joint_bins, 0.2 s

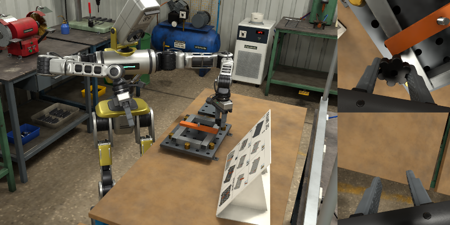R joints 110 31 -98 99 -93 69 -14, 522 -60 234, 43 20 -88, 90 -14 41, 42. L joints 98 83 -99 111 -90 88 125, 374 399 113, 1 1 -100, -99 -13 -1, 44. Torso joints 429. Base. Camera 1787 -296 915, -86 26 -44, 27 96 4

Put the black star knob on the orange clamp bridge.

127 128 127 129 127 127 129 97 139 124 124 161 133 133 183 64 130 128 128 128
